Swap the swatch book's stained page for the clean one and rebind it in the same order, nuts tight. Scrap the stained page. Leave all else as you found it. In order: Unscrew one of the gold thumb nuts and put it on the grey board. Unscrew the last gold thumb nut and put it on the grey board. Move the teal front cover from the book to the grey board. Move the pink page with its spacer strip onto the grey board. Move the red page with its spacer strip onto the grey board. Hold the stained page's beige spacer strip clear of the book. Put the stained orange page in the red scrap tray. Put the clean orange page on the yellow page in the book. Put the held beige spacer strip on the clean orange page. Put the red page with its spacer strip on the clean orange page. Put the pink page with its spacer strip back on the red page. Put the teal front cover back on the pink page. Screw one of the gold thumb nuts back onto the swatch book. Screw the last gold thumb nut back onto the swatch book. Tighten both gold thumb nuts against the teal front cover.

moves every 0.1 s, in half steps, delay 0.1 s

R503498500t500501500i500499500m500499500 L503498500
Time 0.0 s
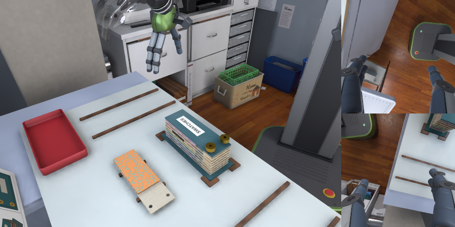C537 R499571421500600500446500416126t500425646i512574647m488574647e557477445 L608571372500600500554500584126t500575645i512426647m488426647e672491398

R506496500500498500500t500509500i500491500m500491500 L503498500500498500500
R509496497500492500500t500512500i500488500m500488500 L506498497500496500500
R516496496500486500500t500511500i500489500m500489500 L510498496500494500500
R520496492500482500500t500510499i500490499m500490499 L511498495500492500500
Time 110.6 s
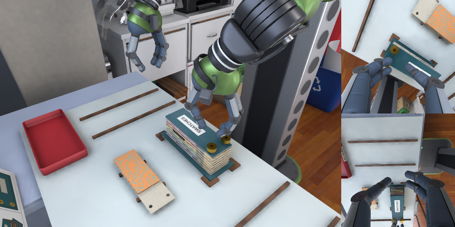C537 R487566400500600501576500565027t500478645i512522647m488522647e538501489 L523578349501600498412502547026t500522646i512479647m488479647e601501398

R544512430499488499500t500514495i500488497m500488497 L516496496503528500500
R544514430500488500500t500496503i500501502m500501502 L516496496501528499500
R545516431500488500500t500506499i500495499m500495499 L517498497501528499500
R544520433499488499500t500493504i500505502m500505502 L516498499500528500500
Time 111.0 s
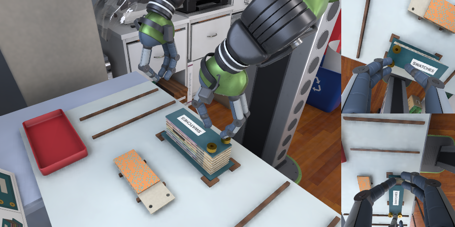C537 R495569387500600501571500570009t500488642i512514644m488514644e535501480 L525577348500600499421501562026t500522646i512479647m488479647e599501397

R539526440499490499500 L516498499501526501500
R535534447497490500500 L513496499501524501500
R532536458499492501500 L513496499501522501500
R526534467497492500500t500499500 L510496499500518500500
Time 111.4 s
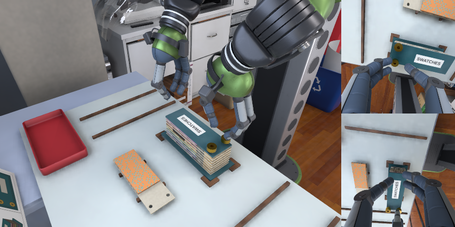C537 R502573376500600501566500575019t500482646i512518646m488518646e534499471 L528577348500600500432500574026t500522646i512479647m488479647e599501396

R519526476499494499500 L508498500500514500500
R513520485 L507498502501512499500
R509512492500498500500
hold
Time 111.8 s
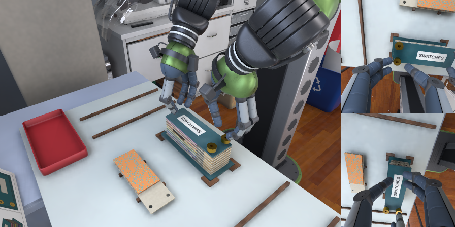C537 R506579370500600500563500577020t500481646i512518646m488518646e534498465 L530577347499600500440499580026t500522646i512479647m488479647e598501395

hold
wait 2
R500502503
R501506501
R501510501
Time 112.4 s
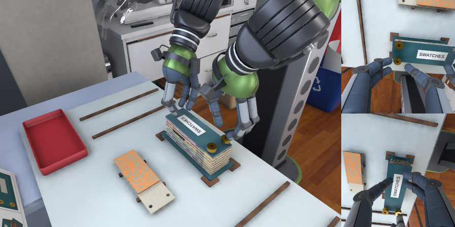C537 R507580370500600500563500578020t500481646i512518646m488518646e534498464 L530577347500600501441499581026t500522646i512479647m488479647e598501394

R501510501
R500512503
R500512503
R500512503
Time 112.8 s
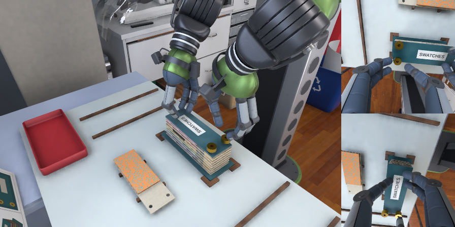C537 R507582370500600500563500578020t500481646i512518646m488518646e533498464 L530577347500600501441499581026t500522646i512479647m488479647e598501394

R500512503
R501512501
R501510501
R501498501
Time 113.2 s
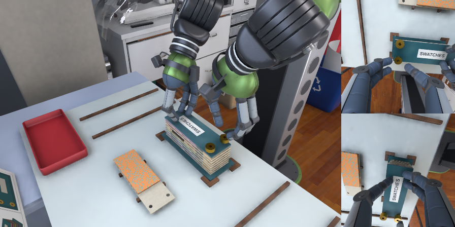C537 R507584370500600500563500578020t500481646i512518646m488518646e533497463 L530577347500600501441499581026t500522646i512479647m488479647e598501394

R501496504
Ri500501501m500501501
hold
hold
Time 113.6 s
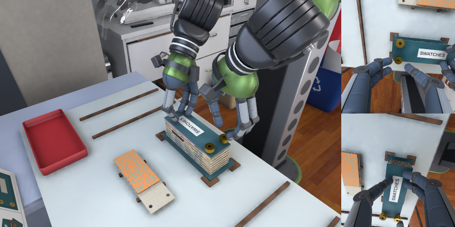C537 R507584370500600500563500578020t500481646i512518646m488518646e533497463 L530577347500600501441499581026t500522646i512479647m488479647e598501394

Rm500501501
hold
R501500501
hold
R501502501
hold
R499502501
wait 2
